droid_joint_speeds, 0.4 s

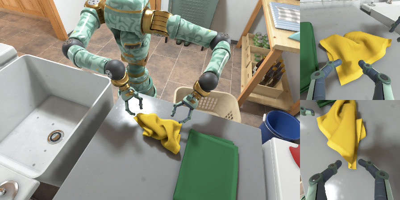R joints 87 -4 -79 76 71 -66 101, 430 206 907, 20 51 -84, 93 -38 -1, 26, tips 0 -19 96, 0 18 97. L joints -44 76 46 109 108 -36 56, 407 355 907, 74 -40 -55, -47 -88 1, 26, tips 0 19 97, 0 -18 97. Torso joints 298. Camera 744 366 1405, -59 -21 -78, -35 94 2

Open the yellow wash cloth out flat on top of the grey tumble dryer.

[-0.08, 0.00, -0.04, -0.03, -0.05, 0.06, -0.03, 0.68, 0.000, 0.000, 0.000, 0.000, 0.000, 0.000, 0.03, 0.02, -0.18, -0.05, 0.12, 0.13, -0.19, 0.68, 0.000, 0.000, 0.000, 0.000, 0.000, 0.000, 0.000]
